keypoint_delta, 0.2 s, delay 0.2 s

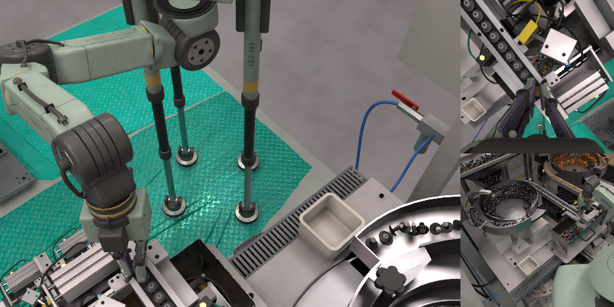R -151 673 291, 4 98 -17, -100 4 -3, 9. Camera 1029, 0 80 60, 100 0 0

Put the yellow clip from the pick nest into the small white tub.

R501488500495500499504500499
